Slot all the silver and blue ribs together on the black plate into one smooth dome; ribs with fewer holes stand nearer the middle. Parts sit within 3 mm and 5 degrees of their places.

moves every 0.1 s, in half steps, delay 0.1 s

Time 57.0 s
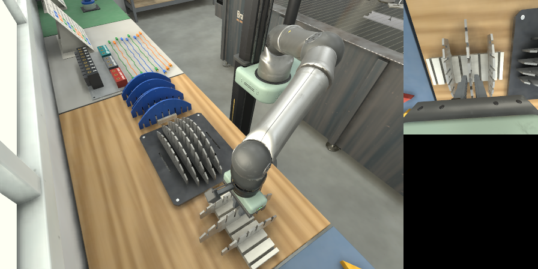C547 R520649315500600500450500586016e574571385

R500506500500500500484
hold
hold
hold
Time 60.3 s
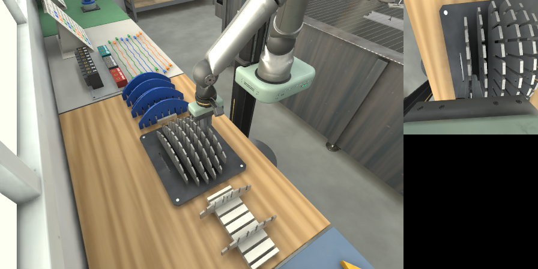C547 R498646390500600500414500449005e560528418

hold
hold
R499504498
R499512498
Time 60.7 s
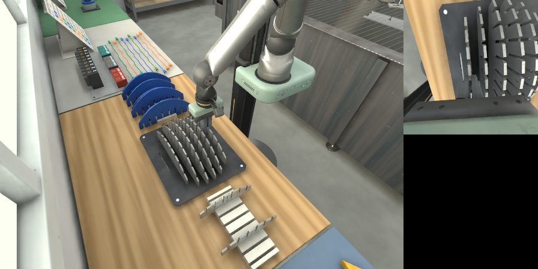C547 R498647390500600500414500449005e560528418

R500516500
R500516500
hold
R500502500
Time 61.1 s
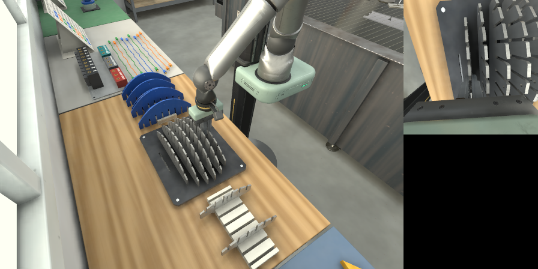C547 R498651390500600500414500449005e559530416

R500500500500500500500
hold
R500502500500500500511
hold
hold
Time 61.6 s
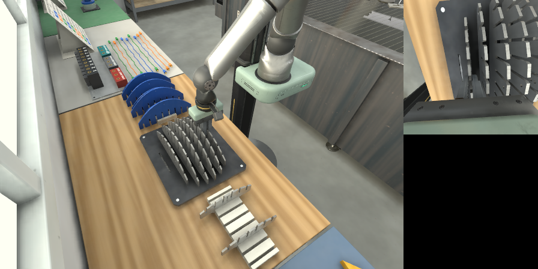C547 R498651390500600500414500450016e559530416

hold
R500496500
R500482500
R502462499
R504438492500504500500
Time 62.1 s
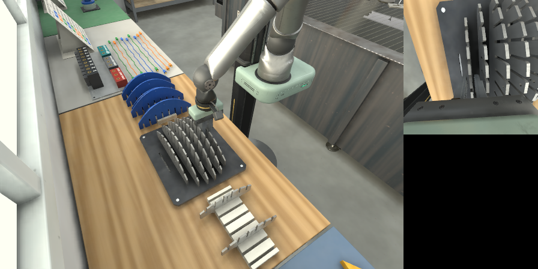C547 R498649390500600500414500450016e559529417

R508426481500512500500
R522444451502526499500
R535470420502542499500
R541492402500552500500e543532452
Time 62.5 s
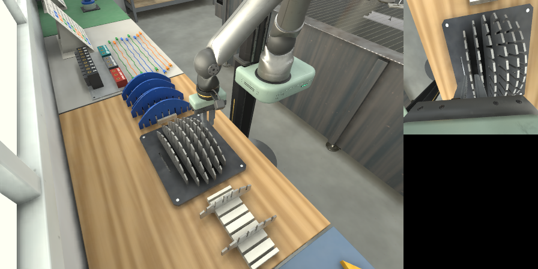C547 R501635384500600500409500459016e565525421

R542504400500554500500e543542442
R543510398500554500500
R543512398500556500500
R544514399500556500500
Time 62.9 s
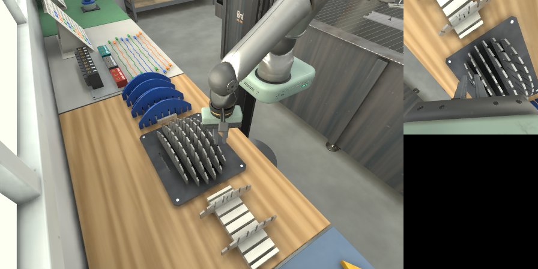C547 R510635362500600500400500499016e575533409

R543514398499554498500
R543516398497554500500e526564450
R541518399498556501500
R545518398500556500500
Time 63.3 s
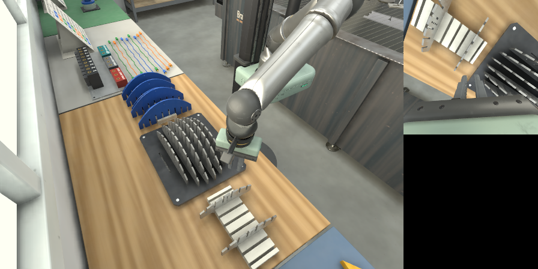C547 R520638339500600500409500541016e581546398

R541518399499554498500
R539520403499552498500
R536518411498550501500
R527514432498538501500
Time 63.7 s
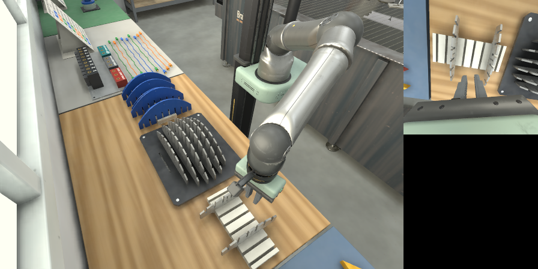C547 R530642317500600501433500574016e582563388

R517508458499524498500
R505504481
hold
hold
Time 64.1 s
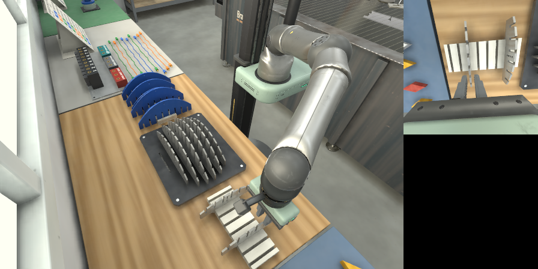C547 R535645307500600501449499586016e578572384

hold
hold
R488506492497502505500
R474518485492502512500
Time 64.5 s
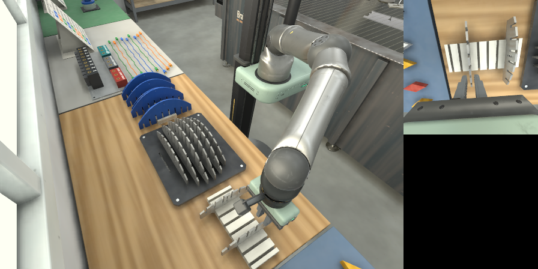C547 R535645307500600500449500586016e578572384

R466538481490500516500
R465550480490500519500e513536487
R477548485495500512500
R492536494
